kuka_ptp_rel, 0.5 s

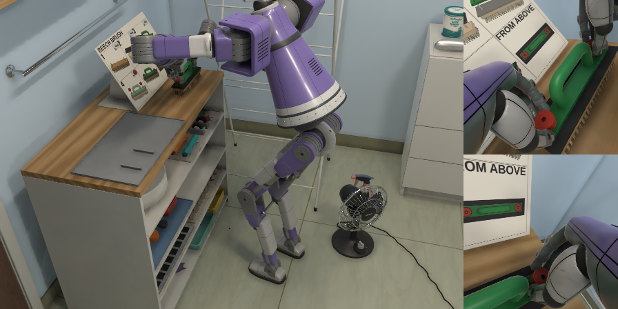R joints 51 14 -29 111 -5 -101 65, 535 -123 69, 10 14 -98, 82 -57 0, 19, tips 14 30 124, 24 61 124, 6 66 125, -10 42 56. L joints 117 38 -115 115 40 -46 86, 490 31 68, -6 -16 -98, -95 32 0, 20, tips 15 -30 124, 24 -66 125, 6 -63 124, -10 -43 55. Torso joints 425. Base. Camera -819 1501 1081, 47 -66 -59, -83 -56 -3

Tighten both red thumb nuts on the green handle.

R: PTP_REL {A1 -1.92, A2 5.90, A3 2.23, A4 3.33, A5 11.39, A6 7.44, A7 -10.54}
R: GRIP(27.0)
R: SET_thumb({thumb_x -1.1, thumb_y -8.7, thumb_z 1.1})
R: SET_index({index_x 0.7, index_y 4.8, index_z 0.9})
R: SET_middle({middle_x 0.1, middle_y 7.7, middle_z 1.4})
L: PTP_REL {A1 -3.22, A2 -2.89, A3 3.35, A4 3.01, A5 -4.84, A6 -15.33, A7 16.34}
L: GRIP(26.8)
L: SET_thumb({thumb_x -0.8, thumb_y 7.5, thumb_z 1.3})
L: SET_index({index_x 1.1, index_y -7.8, index_z 1.4})
L: SET_middle({middle_x -0.2, middle_y -4.7, middle_z 1.5})
L: SET_ring({ring_x 0.0, ring_y 1.2, ring_z 1.2})
